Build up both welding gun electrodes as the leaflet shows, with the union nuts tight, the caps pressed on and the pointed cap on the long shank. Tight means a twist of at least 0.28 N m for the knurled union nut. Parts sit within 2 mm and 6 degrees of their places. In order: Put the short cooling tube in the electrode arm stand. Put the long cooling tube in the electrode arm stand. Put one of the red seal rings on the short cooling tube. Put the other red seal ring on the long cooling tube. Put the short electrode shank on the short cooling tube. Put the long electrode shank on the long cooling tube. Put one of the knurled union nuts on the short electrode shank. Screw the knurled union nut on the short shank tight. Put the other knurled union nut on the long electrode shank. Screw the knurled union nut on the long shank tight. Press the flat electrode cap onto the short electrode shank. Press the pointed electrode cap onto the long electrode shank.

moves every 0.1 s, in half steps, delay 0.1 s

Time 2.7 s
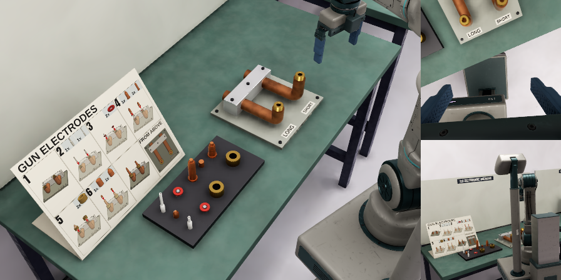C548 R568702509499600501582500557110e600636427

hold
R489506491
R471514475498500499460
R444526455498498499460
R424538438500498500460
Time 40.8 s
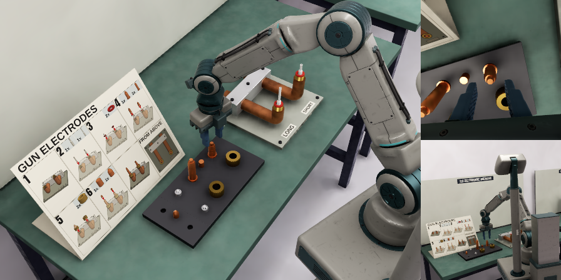C548 R489764492500600500575500566038e561658474

R496528505
R495544503
R497552500
R500548500
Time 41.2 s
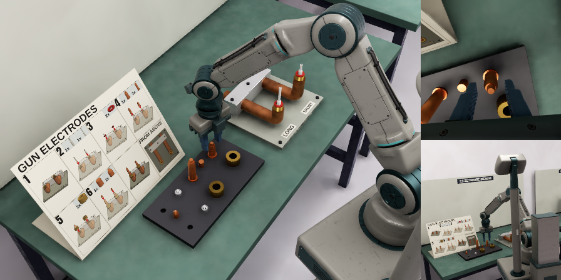C548 R488770492500600500575500566038e559661475

R502534501
R501518498
hold
hold
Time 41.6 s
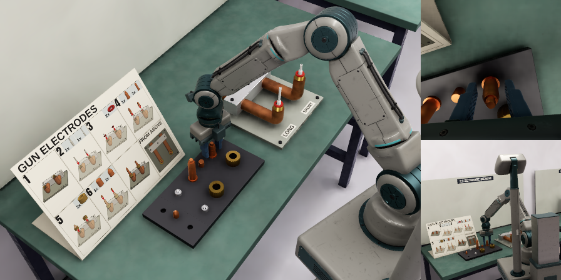C548 R488777492500600500575500566038e556664477

R500500500500502500462
hold
R500500500500500500500
hold
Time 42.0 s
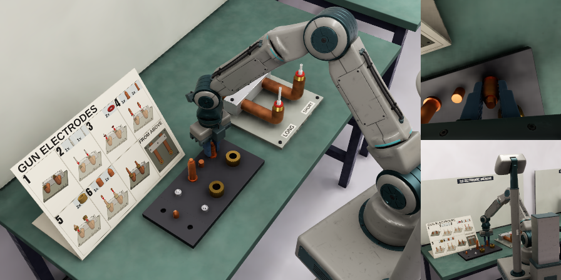C548 R488777492500600500575500566020e555664477

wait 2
R502472501
R503442505e526476494
R514408514e547462488
R532392527
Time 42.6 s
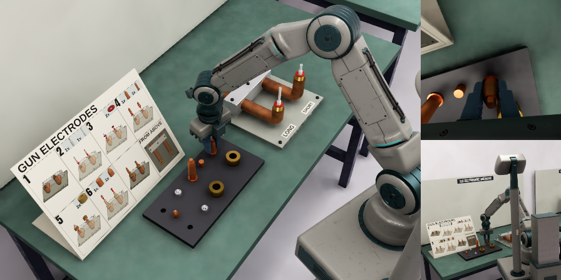C548 R489769493500600500575500566020e561659475

R553392545
R570406559
R584424571
R591436575
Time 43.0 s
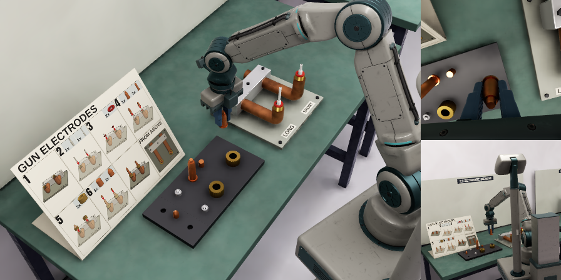C548 R501748503500600500575500566020e575650471

R596448579
R599456581
R599464584
R601468585e549494507
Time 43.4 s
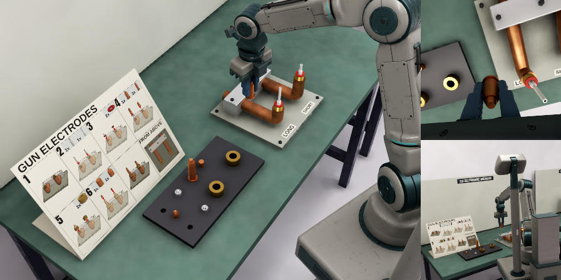C548 R521738519500600500575500566020e586646469

R602472584
R602474584
R599482581
R591494575
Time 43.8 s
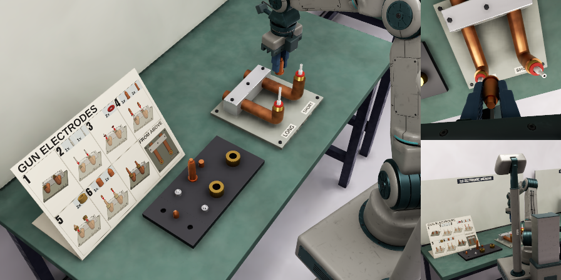C548 R540733534500600500575500566020e593646470

R567514557
R540526534500500500500
R515522513
hold
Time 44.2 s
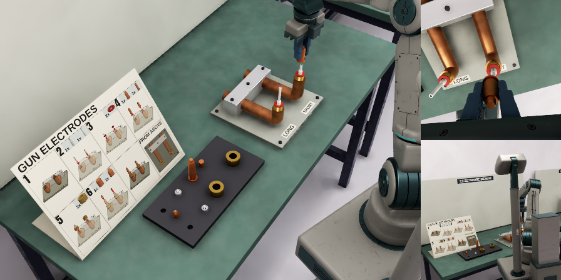C548 R555735546500600500575500566020e598649475

R501500498
hold
R500502500
R500514500
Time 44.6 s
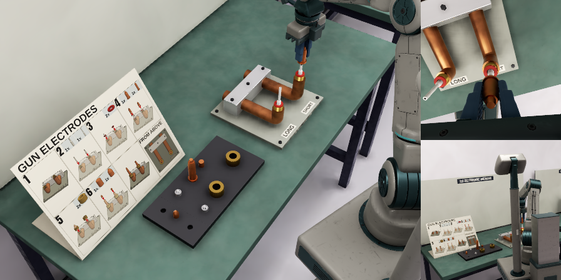C548 R555736546500600500575500566020e598648475

R498528499
R498542499
R500548500
R500542500
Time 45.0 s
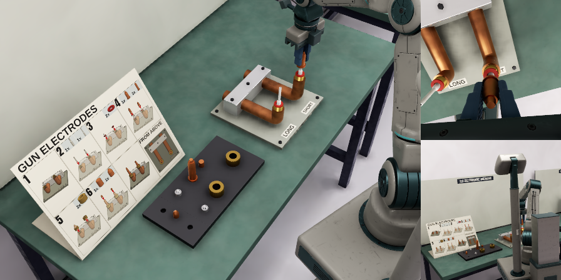C548 R555741546500600500575500566020e598650477

R500528500
hold
R500504500
R500502500
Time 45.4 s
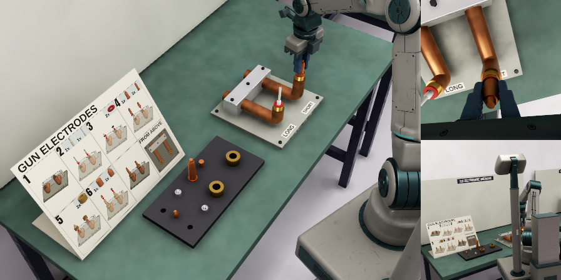C548 R555747546500600500575500566020e598651479

hold
R500502500500502500518
hold
R500500500
R500496500
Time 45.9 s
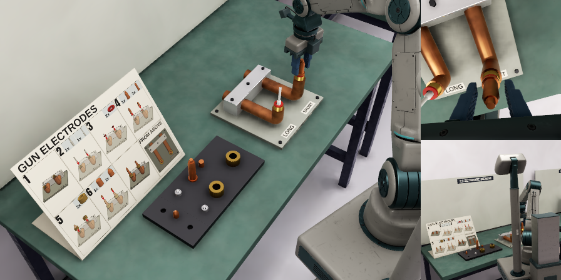C548 R555748546500600500576500565038e598651479

R500492500
R500472500
R498448499
R492420494
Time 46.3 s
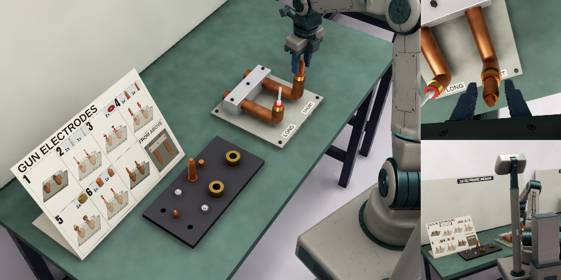C548 R555744546500600500576500565038e598650477

R482404484e502482467
R460420464
R441452442
R420490424
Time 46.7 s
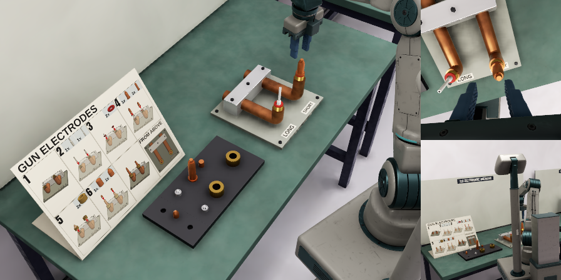C548 R551728542500600500576500565038e597647471

R408516414
R406532410
R407536411
R409536410
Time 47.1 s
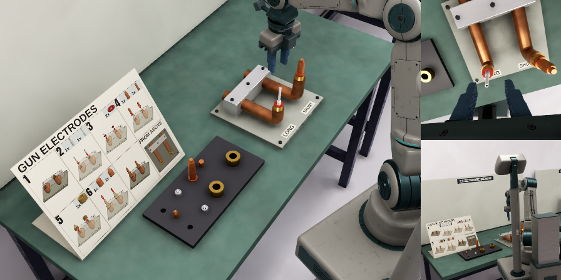C548 R533730526500600500576500565038e591644466

R406536410
R406536410e458512506
R407536411e454516511
R407536411
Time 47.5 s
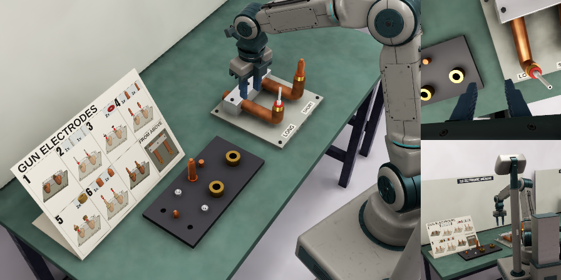C548 R513737507500600500576500565038e583646465

R406536410
R406536410
R408536414
R409538415
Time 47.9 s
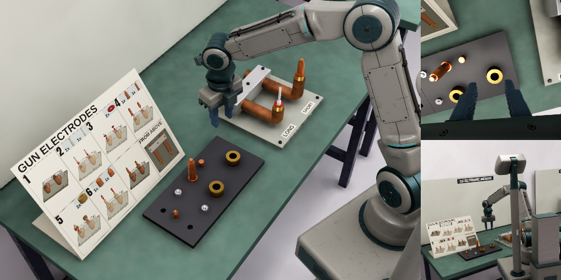C548 R494745489500600500576500565038e570650467

R418540420
R438540440
R463536463
R483522483
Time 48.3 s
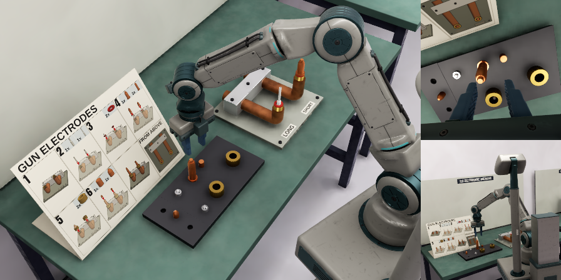C548 R476754472500600500576500565038e554658466

hold
R500500500
hold
R502504501
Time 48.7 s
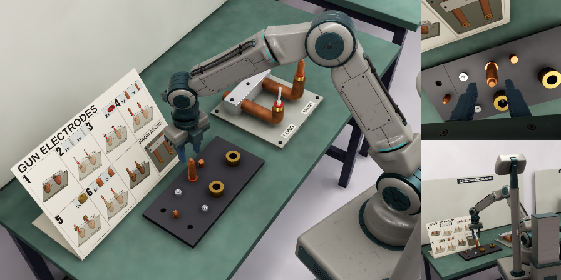C548 R474756471500600499576501565038e553659466

R502518501501498498500e495508509
R503536500e490514512
R501552498
R501560498
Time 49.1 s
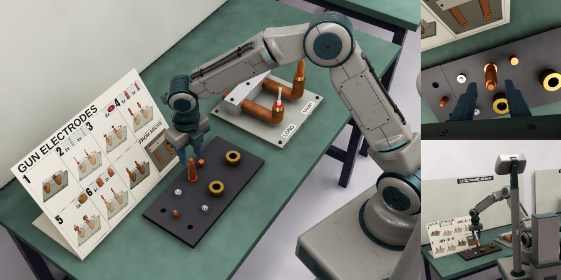C548 R475761471501600500575500566038e551661468

R500552500
R502538501
R500518500
R501506498
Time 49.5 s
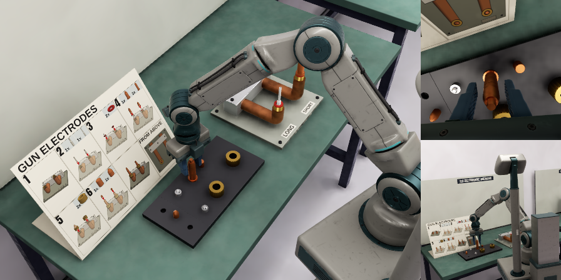C548 R475770471501600500575500566038e548664469

hold
R500500500500500500462
hold
hold
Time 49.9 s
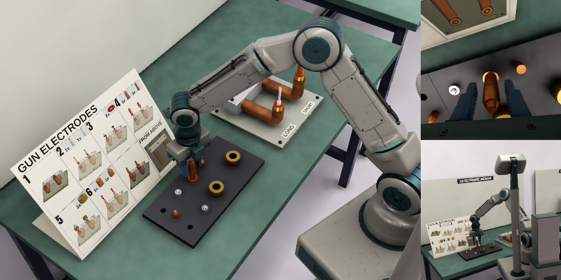C548 R475771471500600500575500566033e548664469

hold
hold
hold
R502476501
R505452504
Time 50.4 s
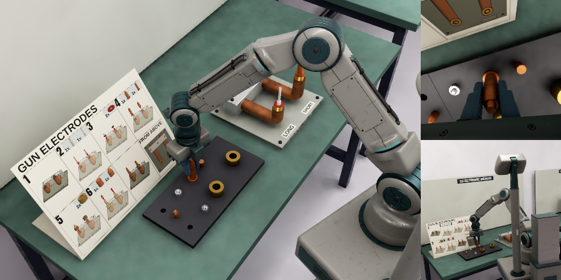C548 R475770471501600500575500566020e548664469

R521430518
R543422536
R566426556
R578436566
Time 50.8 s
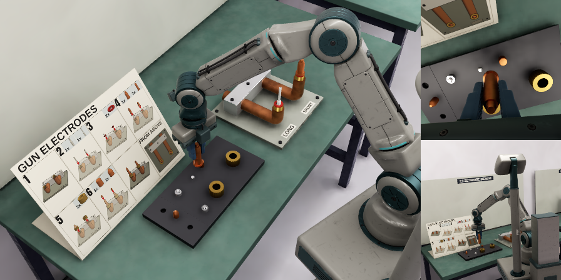C548 R483755478500600500575500566020e559655467

R584446571e580462502
R587452571500500500500
R590454573
R587454574
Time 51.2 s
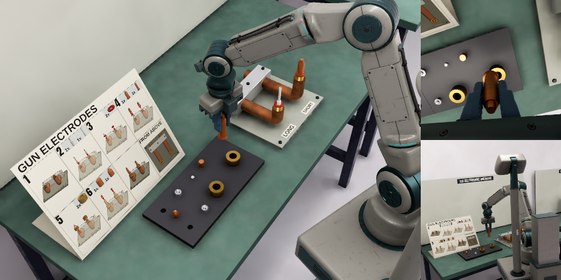C548 R498746490500600500575500566020e572649467

R587456574
R587456574
R588456572
R588456572
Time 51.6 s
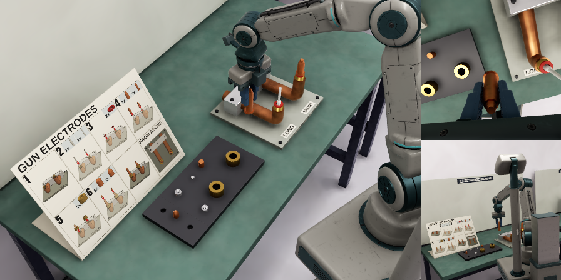C548 R517737505500600500575500566020e584644463

R585460570
R576468565
R558486549
R538502532
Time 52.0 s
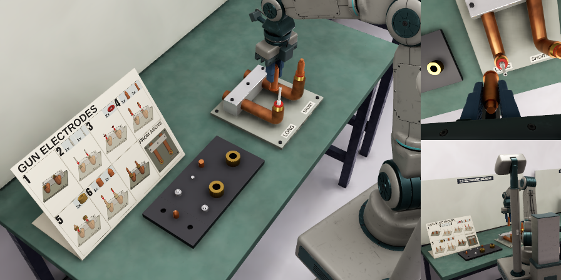C548 R535729520500600500575500566020e592642460

R518506516
R506502505
hold
hold
R500510500
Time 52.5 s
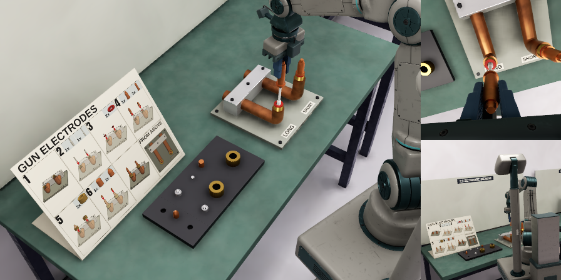C548 R537730522500600501575499566020e593642461

R498524499499502502500
R498536499
R498542499e501508524
R501548498
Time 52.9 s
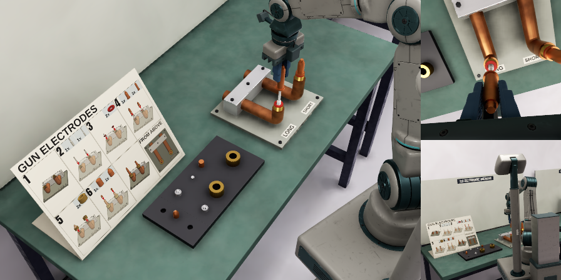C548 R537736522500600500576500565020e593643464

R503550500
R501546498
R498540499
R500530500
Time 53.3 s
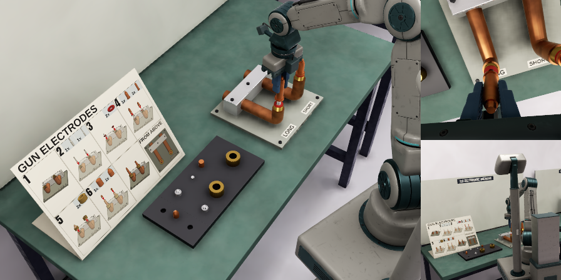C548 R537745522500600500576500565020e592645467

R500520500
R500508500
hold
hold
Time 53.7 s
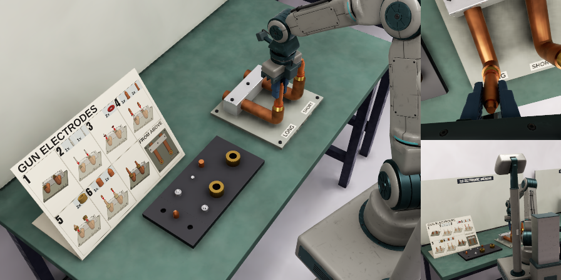C548 R537749522500600500576500565020e591646469

R500502500498498499516
R500500500
R500498500500500500500
R501492498
R501474498
